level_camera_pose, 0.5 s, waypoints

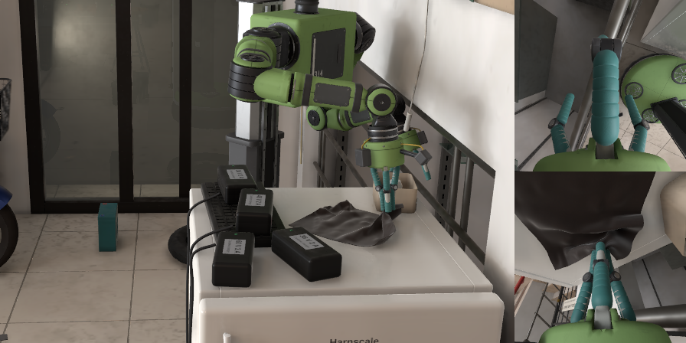R 299 609 1676, 13 99 -11, 12 9 99, 6. L 480 736 2229, 37 88 -30, -63 0 -78, 102. Camera 1513, 1 31 95, 100 -3 0
R575652669513599489512509599006 L620684807537588470437500422102

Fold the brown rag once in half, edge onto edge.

R570651671517596479503521598006
